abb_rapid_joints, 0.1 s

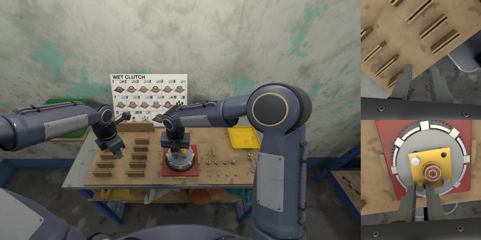R joints -23 46 11 95 -31 55 57, 440 13 113, 0 0 -100, -8 -100 0, 14. L joints 23 19 28 109 -34 60 -22, 413 246 164, 0 0 -100, -71 -70 0, 24. Torso joints 588. Base. Camera 54 0 723, 70 -1 -72, -1 -100 0
T_ROB_R: MoveAbsJ [-23.1,45.6,11.2,94.8,-31.0,55.3,57.4], vmax, fine, tool0;
T_ROB_R: g_MoveTo 14.0;
T_ROB_L: MoveAbsJ [23.0,19.1,28.3,109.5,-34.1,59.9,-22.3], vmax, fine, tool0;
T_ROB_L: g_MoveTo 23.8;
Set_torso [587.8];
Set_base [0.0,0.0,0.0];

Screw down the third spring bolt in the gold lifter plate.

T_ROB_R: MoveAbsJ [-20.4,45.8,14.9,95.0,-33.7,56.4,42.0], vmax, fine, tool0;
T_ROB_R: g_MoveTo 0.0;
Set_base [0.0,0.2,0.0];
